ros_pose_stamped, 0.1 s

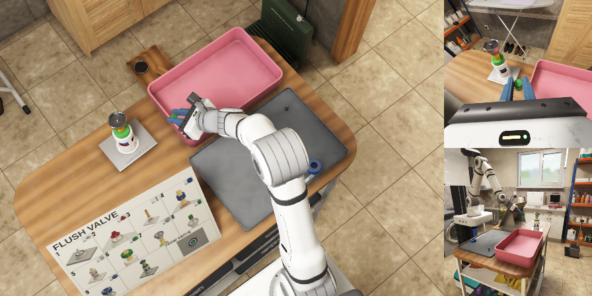R 655 -3 207, 71 38 -59, 46 -89 -1, 18. Base. Camera 3 266 1654, 32 -21 -93, -58 -81 -2
pose: {position: {x: 0.6547, y: -0.0032, z: 0.2069}, orientation: {x: -0.865, y: -0.212, z: -0.440, w: 0.111}}
gripper: {position: 0.0179}
base: {forward: 0.0000, left: 0.0000, turn_left: 0.000}

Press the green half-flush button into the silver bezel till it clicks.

pose: {position: {x: 0.6832, y: 0.0410, z: 0.2206}, orientation: {x: -0.850, y: -0.263, z: -0.436, w: 0.137}}
gripper: {position: 0.0004}
base: {forward: -0.0001, left: 0.0000, turn_left: 0.000}
